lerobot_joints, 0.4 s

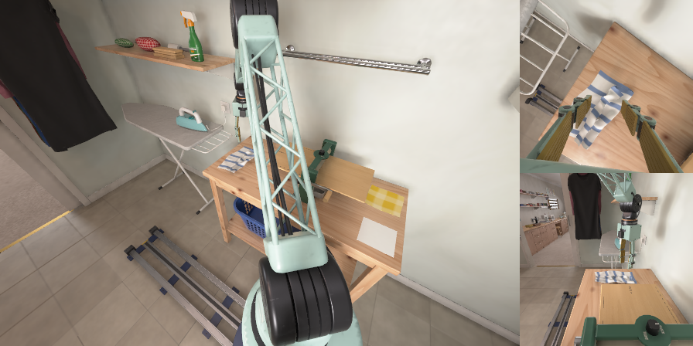R joints 46 51 77 0 52 17, 673 -671 119, 0 0 -100, -89 -45 0, 76. Torso joints 162. Camera 26 140 749, 41 -62 -67, -83 -56 0
{"j1.pos": 46.1, "j2.pos": 51.0, "j3.pos": 77.4, "j4.pos": -0.2, "j5.pos": 51.7, "j6.pos": 17.1, "grip.pos": 43, "t1.pos": 162.2}

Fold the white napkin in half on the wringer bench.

{"j1.pos": 47.3, "j2.pos": 51.7, "j3.pos": 77.7, "j4.pos": -0.5, "j5.pos": 50.9, "j6.pos": 33.2, "grip.pos": 43, "t1.pos": 162.2}
